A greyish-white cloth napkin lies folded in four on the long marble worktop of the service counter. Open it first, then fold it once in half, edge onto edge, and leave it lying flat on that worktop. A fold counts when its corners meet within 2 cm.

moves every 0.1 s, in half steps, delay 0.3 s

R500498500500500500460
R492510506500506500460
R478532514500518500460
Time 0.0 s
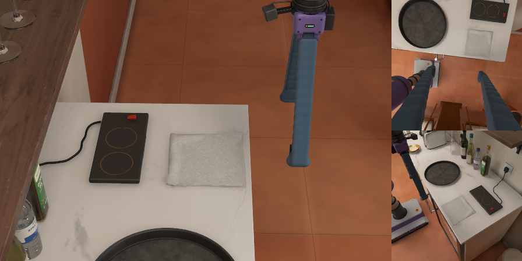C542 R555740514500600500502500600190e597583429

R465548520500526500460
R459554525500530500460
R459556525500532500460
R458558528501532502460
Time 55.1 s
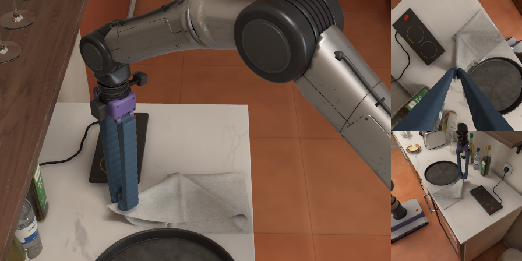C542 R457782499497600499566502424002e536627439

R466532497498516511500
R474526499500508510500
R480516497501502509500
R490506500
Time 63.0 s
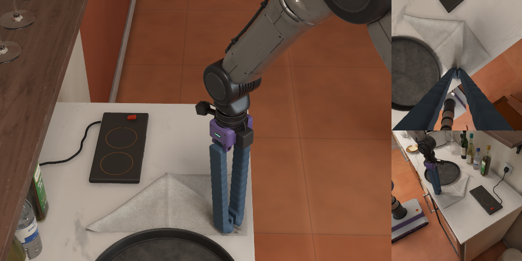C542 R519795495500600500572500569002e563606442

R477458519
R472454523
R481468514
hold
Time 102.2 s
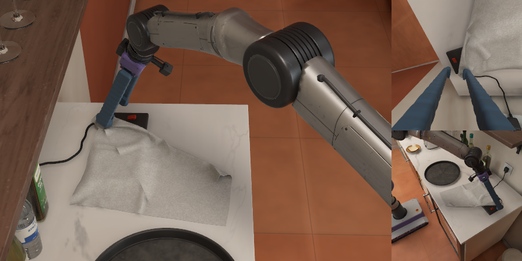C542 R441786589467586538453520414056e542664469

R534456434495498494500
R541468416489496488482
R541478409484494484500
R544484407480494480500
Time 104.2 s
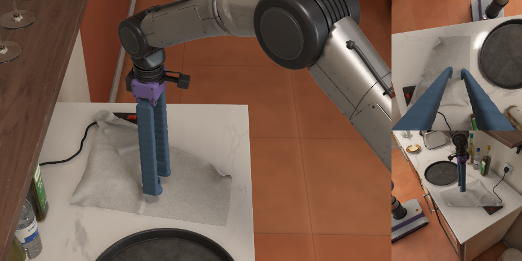C542 R476785519500600500472500404038e544630450

R500514497500484500494
R502534496500470500500
R503536493500466500500
R501526494500470500500
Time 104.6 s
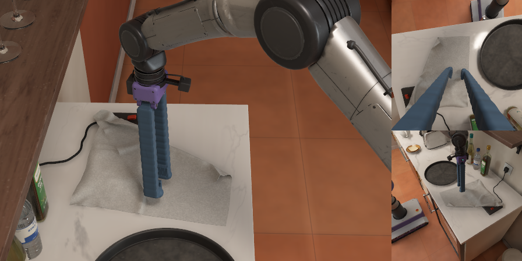C542 R476786518500600500472500404038e544630450

R502518496500482500500
R502512499
R502506499
R502502499
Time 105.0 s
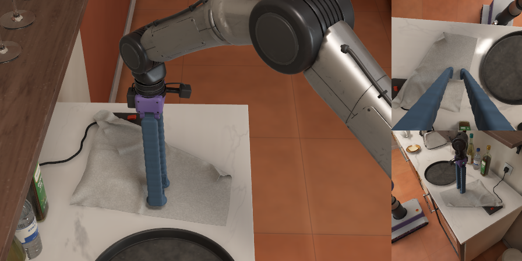C542 R476793517500600500495500400032e542633451

hold
hold
R502498499
R502496499
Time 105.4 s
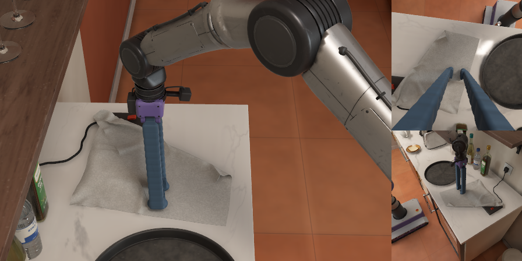C542 R476795517500600500498500400032e541634451

hold
R502496499
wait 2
R502496499500500500490
R502496499500500500490
R503498500500500500490
R503498500500500500490
R500496500500500500490
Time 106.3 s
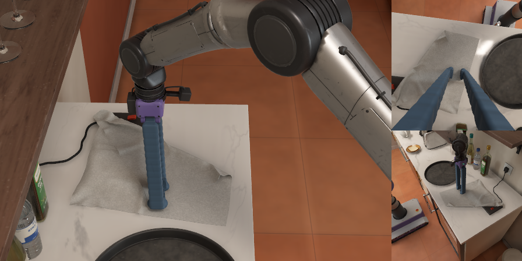C542 R476795517500600500498500400025e541634451

R500496500500500500494
R502498499500500500488
R503498500
hold
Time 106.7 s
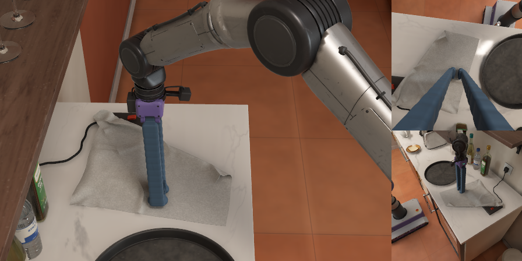C542 R476795517501600500498500400007e541634451

hold
hold
R502492503501500502520
R501490509501500502539
hold
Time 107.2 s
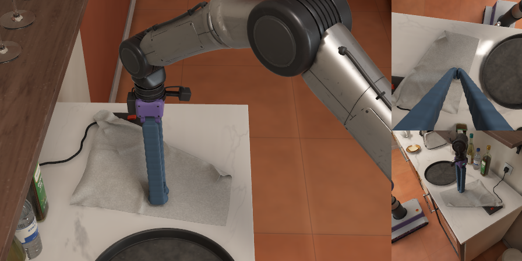C542 R476795517501600500498500400000e541634451

hold
R502500499
R502500499
R503502500
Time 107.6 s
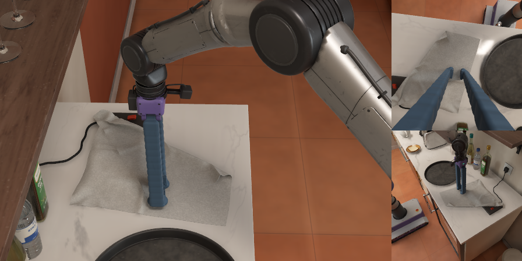C542 R476794518500600500498500400039e542633451

hold
hold
hold
hold
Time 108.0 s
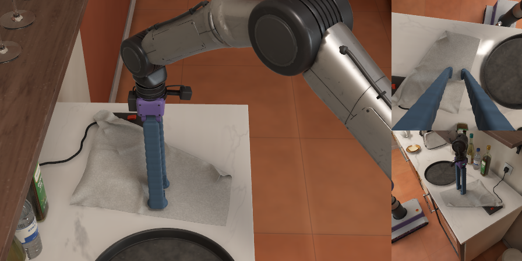C542 R476795518500600500498500400039e542634452

hold
hold
R500498500
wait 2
R502496499500500500490
R502498499500500500490
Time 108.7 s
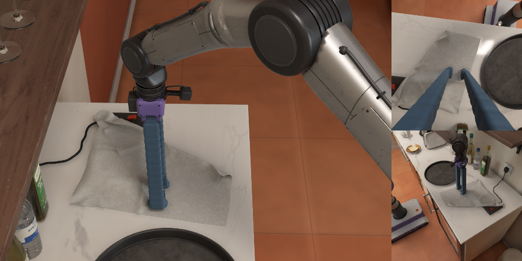C542 R476795518500600500498500400039e542634452

R503498500500500500490
R503498500500500500490
R501498502500500500490
R500496500500500500490
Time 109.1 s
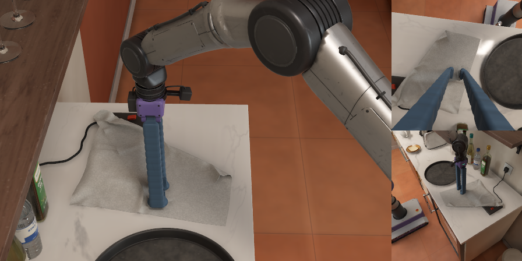C542 R476795518500600500498500400025e542634452

R502496499500500500494
hold
R502498499500500500495
hold
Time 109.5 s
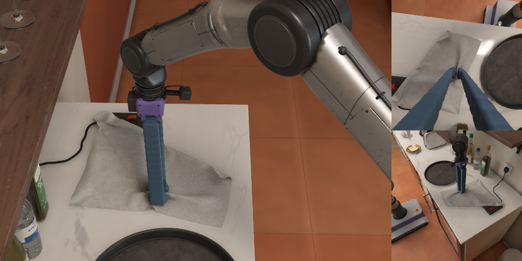C542 R476795518500600500498500400004e542634452

hold
hold
hold
hold
hold
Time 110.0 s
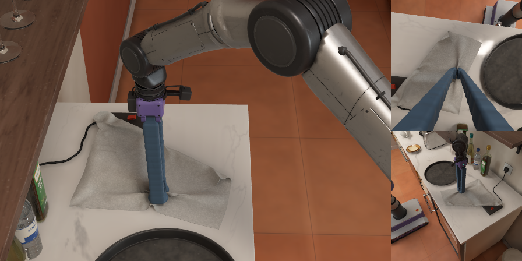C542 R476795518500600500498500400002e542634452

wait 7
R501498502498500501540
R501498502498500501540
R503498500500500500540
hold
hold
hold
hold
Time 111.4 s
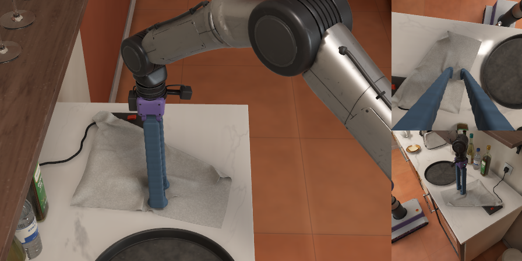C542 R476795518500600500498500400042e542634452

hold
R500496500
hold
hold
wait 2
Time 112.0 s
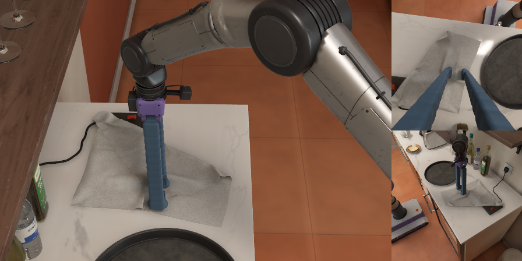C542 R476795518500600500498500400043e542634452

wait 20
R503496500500500500490
R503496500500500500490
R502498499500500500490
R502498499500500500467
hold
hold
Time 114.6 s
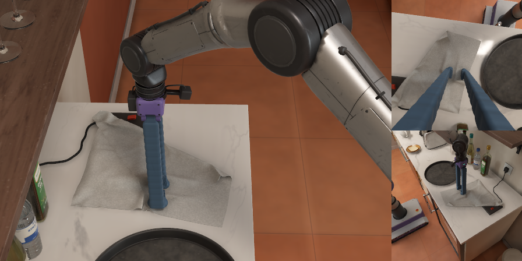C542 R476795518500600500498500400033e542634452

hold
hold
hold
hold
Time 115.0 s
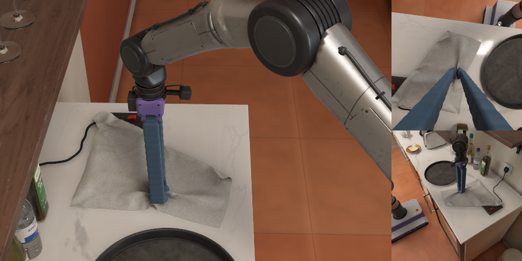C542 R476795518500600500498500400002e542634452

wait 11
R500498500500500500540
R500498500500500500540
R503496500500500500539
hold
hold
R500488500
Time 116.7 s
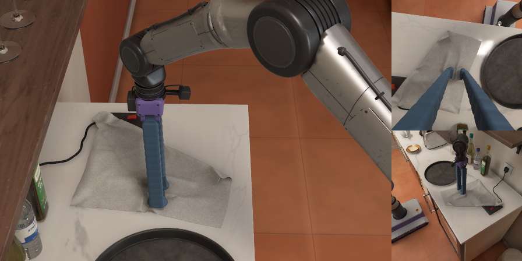C542 R476795518500600500498500400044e541635452

R502478496501498502490
R509474479501490502490
R515478462503482500476
R514484465503478500500
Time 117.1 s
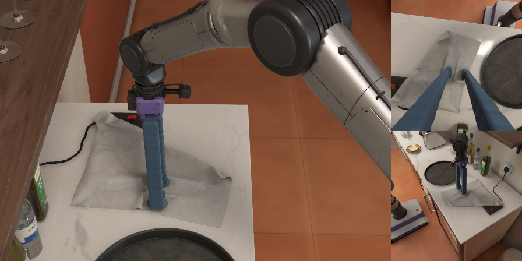C542 R476794518500600500498500400047e542634452

R515490472502480499500
R509496486502488499500
hold
hold
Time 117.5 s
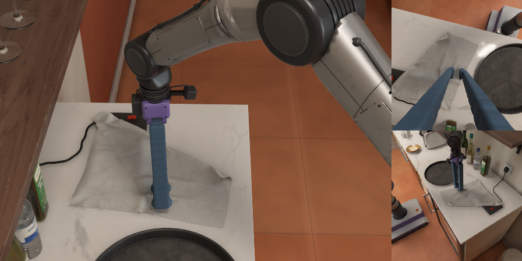C542 R479790511499600502512502401022e544625447

R501496502497500500500
hold
hold
R503512498
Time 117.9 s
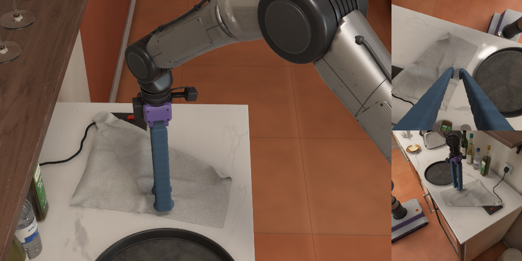C542 R479790510499600503515503401022e544623445

R502524496
R502522499
R502512499
R502504499
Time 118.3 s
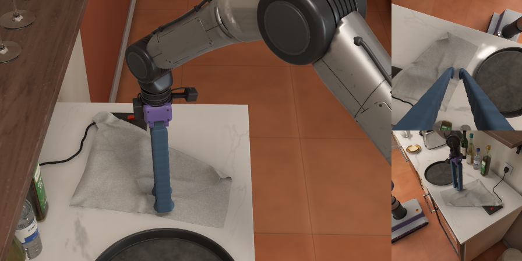C542 R480792510500600502515502401022e544625446

R501502502
R501500502
hold
hold
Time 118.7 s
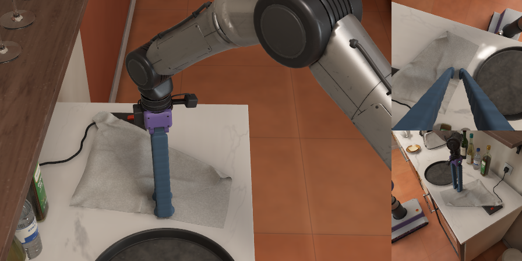C542 R479795510500600502515502401022e543626447

R501500502500500500508
R501500504500500500516
R500500507
R502500506
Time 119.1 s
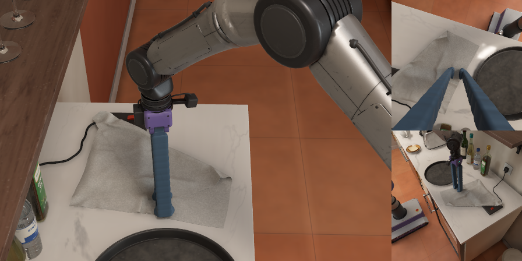C542 R479795510500600502515502401024e543627447

hold
R501500502500500500500
hold
hold
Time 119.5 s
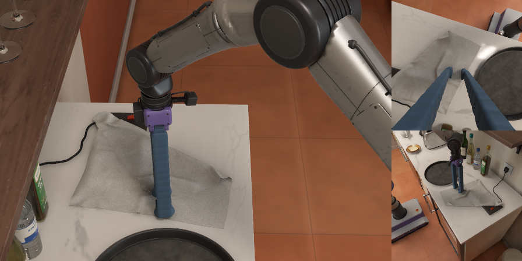C542 R479795511500600501515502401038e543628448

R500500503500500500508
R500500507500500500518
R500500510
R500500507500500500512
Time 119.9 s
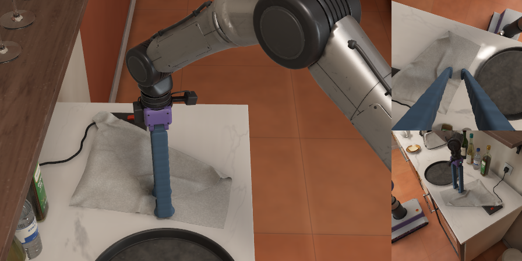C542 R479795511500600501515501401038e543628448

R501500509
R500500510
hold
hold
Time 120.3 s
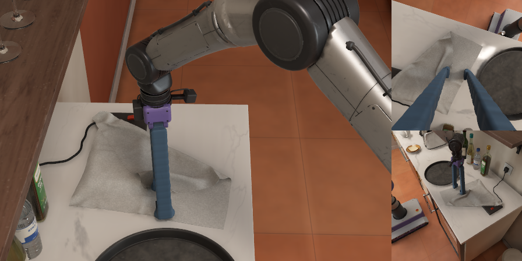C542 R479795513500600501515501401065e543629449

hold
hold
R503488500
R501472504
R498458518500504500500
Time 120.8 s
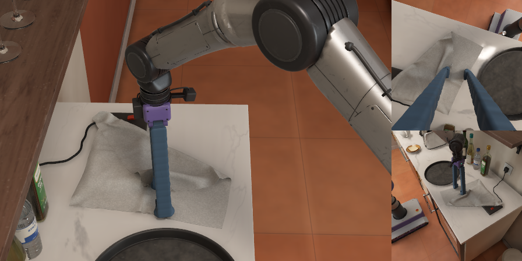C542 R479795514500600501515501401065e543630450

R494452536497508500504
R490464554
R490480559
R495490538
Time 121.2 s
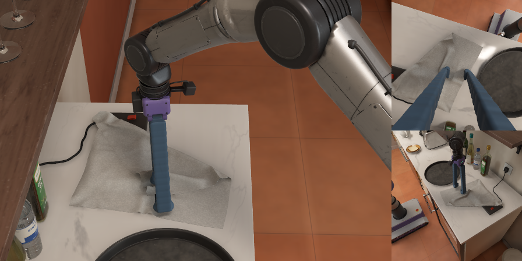C542 R478790516500600501514501401065e544629450

R499494513
hold
hold
R494510502506500501469
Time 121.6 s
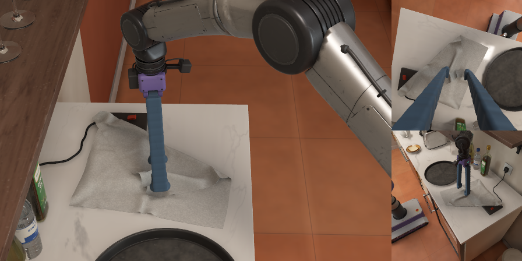C542 R476785527500600499512499401069e544636455

R488520504511500502500
R491528501
R497528500
R503526500
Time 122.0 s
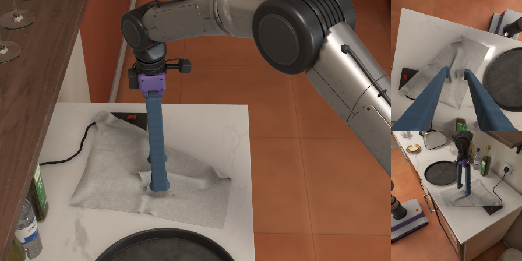C542 R476786527500600501512501401069e543636455

R502518499
R502510499
R503506500
R502502499
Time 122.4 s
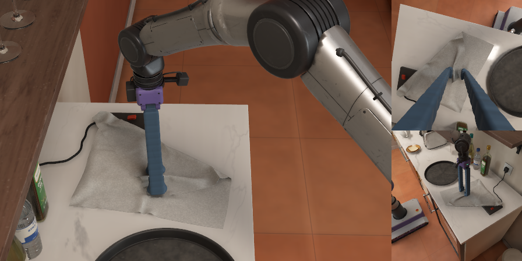C542 R474793527500600504512504401038e542637454

hold
hold
R502500496500500500490
R503500490500500500490
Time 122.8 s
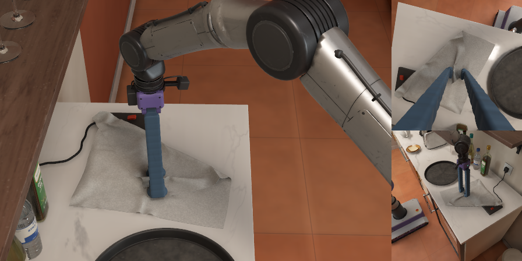C542 R474795527499600504512504401038e541638454

R503500488500500500490
R503498488500500500490
R502498486500500500490
R503498488500500500491
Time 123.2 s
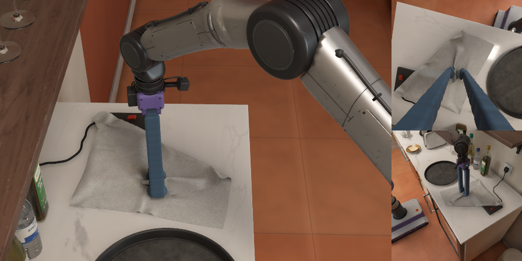C542 R475795526499600504512504401025e541637454

R501498492500500500493
R502498496
R503496498500500500495
hold
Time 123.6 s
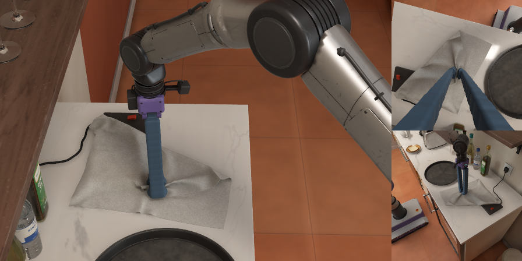C542 R475795523499600504512504401006e541635453

hold
R500498500
hold
hold
hold
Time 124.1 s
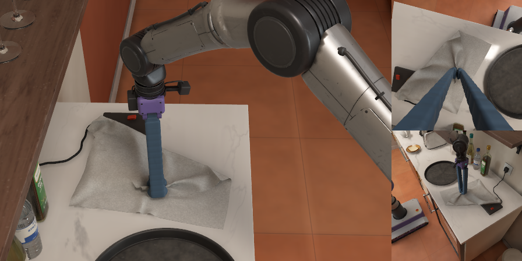C542 R475795523499600504512504401001e542635452

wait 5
R502486506497500500500
R503474510494500499500
R502466520494500499500
R503466525496500501500
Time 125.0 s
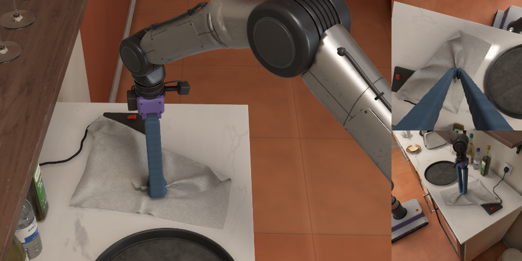C542 R475795523499600504512504401001e541635452

R502478516
R501492504
R500496500
hold
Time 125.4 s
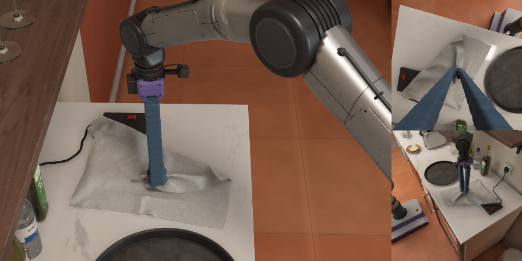C542 R475788527500600500512500401001e543637455

hold
hold
hold
hold
hold
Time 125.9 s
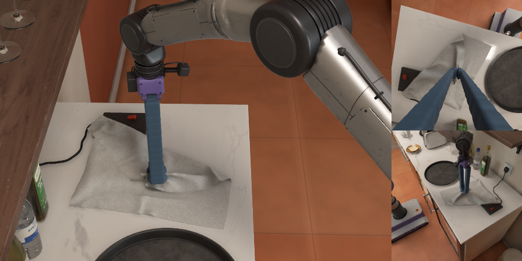C542 R475788527500600500512500401001e543637456

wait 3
R497492512500508500500
R493486527500516500500
R490480544499524498500
R491476556500534500500
R493476559501538502500
R499476557501536502500
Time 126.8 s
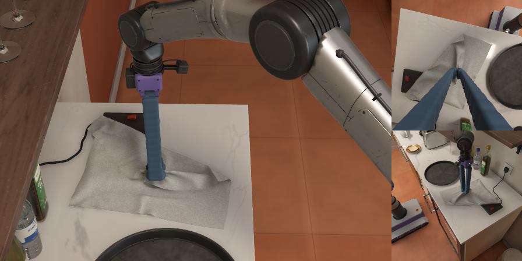C542 R474787530500600500506500400001e542640457

R506476553502534503500
R512478548503534508500
R521478539500530517500
R525480531500524527500
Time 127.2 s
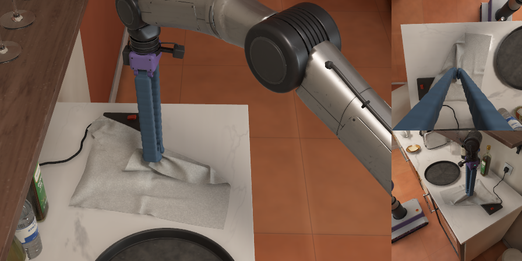C542 R472782543500600499479499402001e542653464

R530484528499520533500
R535482524499520533500
R535484524496522532500
R535484524493520532500
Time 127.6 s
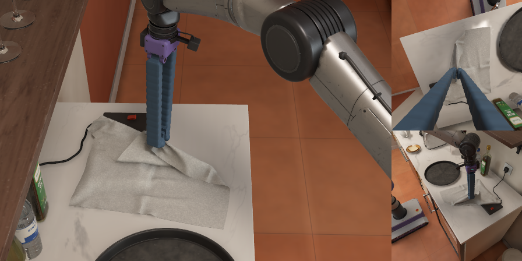C542 R476778552489599500458495409001e551646468

R536486526493518532500
R536490526492520530500
R535492524491520531500
R533494525489518533500
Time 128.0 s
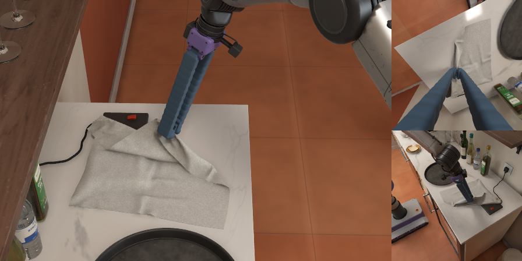C542 R483775557465594501447481417001e568632470

R531496527489516533500
R530498525488516531500
R528504525486516532500
R525506528487514534500
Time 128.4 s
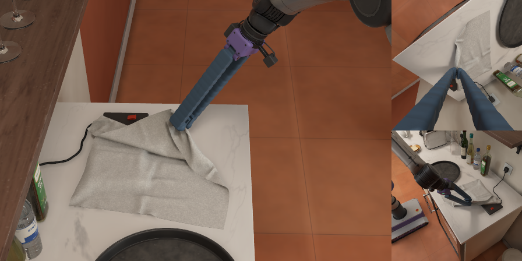C542 R490774563444583502442463427001e584629476

R525510528486514535500
R524512527485514533500
R524516527485514533500
R526518526485512533500
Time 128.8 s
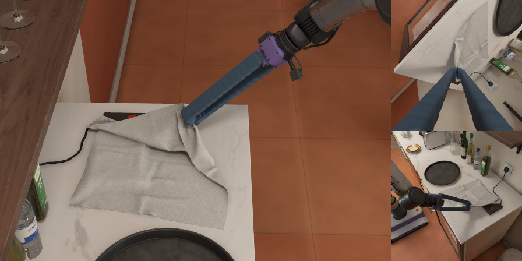C542 R497775569427568502445443439001e596636484

R526518526487508537500
R527522527490506537500
R527522527495504538500
R529522523500502537500
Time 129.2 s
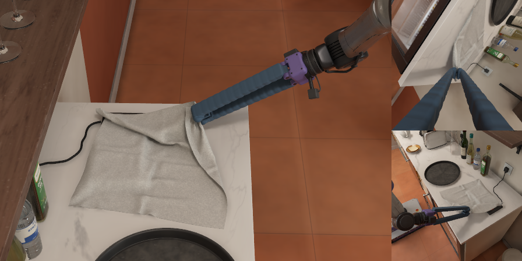C542 R502779575413550503455425452001e607652494

R540524525502502533500
R553526529503502525500
R551522523501502514500
R537514513
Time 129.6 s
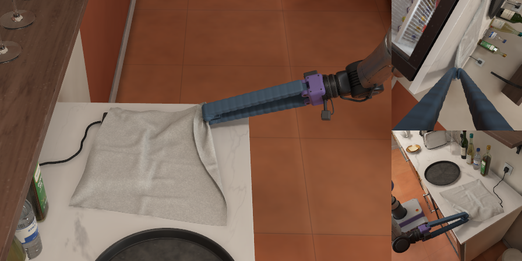C542 R508784581404527502475413457001e616678504

R518506504
R506500501500502500500
hold
hold
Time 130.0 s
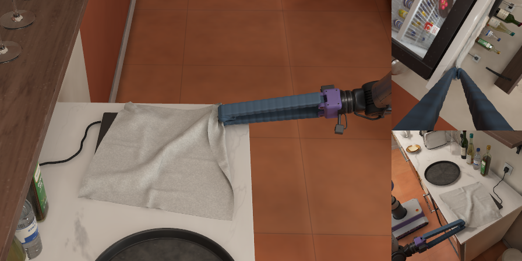C542 R518789586401515503485411457001e625697506

hold
hold
R500500500
hold
hold
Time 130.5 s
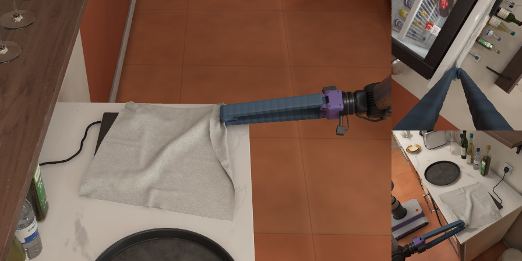C542 R519789587401515504484411457001e625696506

hold
hold
hold
hold
hold
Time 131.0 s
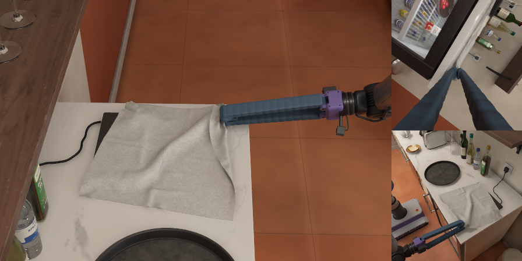C542 R519790587401515504484411457001e625697506

hold
hold
hold
hold
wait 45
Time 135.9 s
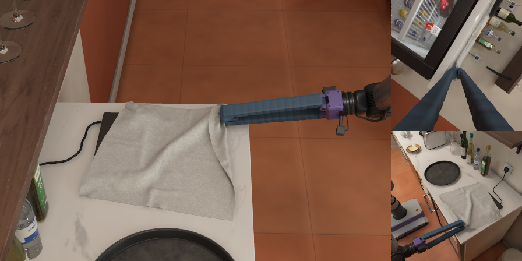C542 R519790587401516504484411457001e625697506

hold
R499490496500500500518
R497482492500500500540
R497476490
R499476491
R510486493
R522494496
